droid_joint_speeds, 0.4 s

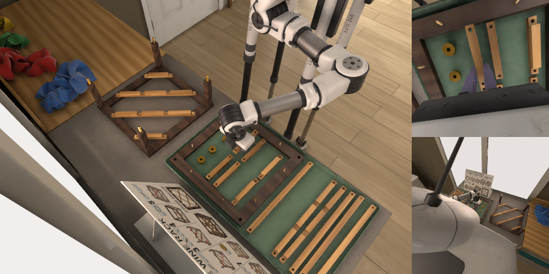R joints -83 92 96 114 83 96 149, 586 200 40, -26 0 -97, -1 100 1, 15. Torso joints 685. Base. Camera 1024 527 934, -35 -41 -84, -72 70 -4

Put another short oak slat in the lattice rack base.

[-0.02, 0.13, -0.19, 0.00, -0.19, 0.12, 0.00, 1.00, 0.000, 0.000, 0.000, 0.000]
